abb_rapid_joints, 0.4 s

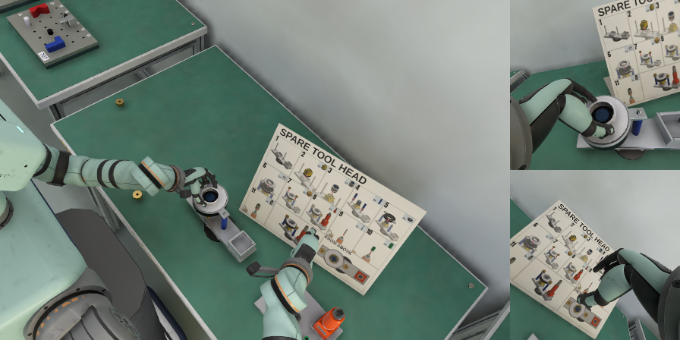R joints 17 73 -27 123 37 -40 66, 482 -276 213, 40 20 -89, 88 19 44, 33, tips 12 8 105, 13 71 105, 5 37 62. L joints 22 14 -44 117 24 -102 120, 424 4 128, 21 -47 -86, -91 -41 0, 34, tips 14 -7 104, 12 -68 105, 5 -38 53. Torso joints 319. Base. Camera 88 -429 1080, 42 36 -83, 75 -65 10
T_ROB_R: MoveAbsJ [16.7,72.9,-26.7,122.8,36.9,-40.5,66.3], vmax, fine, tool0;
T_ROB_R: g_MoveTo 32.7;
T_ROB_R: Set_thumb [12.4,8.4,104.8];
T_ROB_R: Set_index [12.9,70.6,105.4];
T_ROB_R: Set_middle [5.0,36.8,62.5];
T_ROB_L: MoveAbsJ [22.3,13.9,-44.3,116.9,23.6,-102.4,120.2], vmax, fine, tool0;
T_ROB_L: g_MoveTo 33.8;
T_ROB_L: Set_thumb [13.8,-6.6,104.3];
T_ROB_L: Set_index [12.5,-68.3,105.3];
T_ROB_L: Set_middle [5.3,-37.6,52.6];
Set_torso [319.3];
Set_base [0.0,0.0,0.0];

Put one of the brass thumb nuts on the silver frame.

T_ROB_R: MoveAbsJ [16.7,72.9,-26.7,122.8,36.8,-40.5,66.3], vmax, fine, tool0;
T_ROB_R: g_MoveTo 32.3;
T_ROB_R: Set_thumb [12.0,9.2,104.4];
T_ROB_R: Set_index [13.0,70.0,105.4];
T_ROB_R: Set_middle [4.7,37.0,62.6];
T_ROB_L: MoveAbsJ [21.3,13.5,-41.5,121.4,26.7,-107.2,119.0], vmax, fine, tool0;
T_ROB_L: g_MoveTo 42.3;
T_ROB_L: Set_thumb [13.3,-1.1,104.3];
T_ROB_L: Set_index [12.5,-75.8,105.3];
T_ROB_L: Set_middle [5.3,-36.0,59.2];
Set_base [-0.1,0.1,0.0];
